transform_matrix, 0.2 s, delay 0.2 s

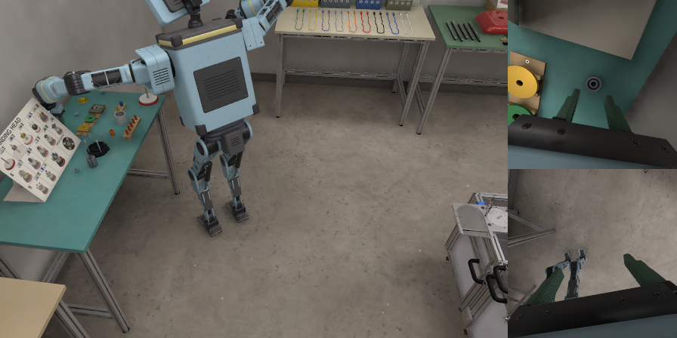R 330 -332 992, 0 1 -100, 0 -100 -1, 110. L 393 708 857, -1 0 -100, 56 83 0, 46. Base. Camera -1553 716 2107, 61 -38 -70, -54 -84 -2
right matrix: 1.000 0.000 -0.005 0.330 0.000 -1.000 0.012 -0.332 -0.005 -0.012 -1.000 0.992; gripper: 0.110
left matrix: -0.829 0.560 -0.005 0.393 0.560 0.829 -0.001 0.708 0.004 -0.004 -1.000 0.857; gripper: 0.046
base: 0.000 0.000 0.000

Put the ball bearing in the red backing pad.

left matrix: -0.832 0.555 -0.005 0.390 0.555 0.832 0.000 0.711 0.004 -0.003 -1.000 0.854
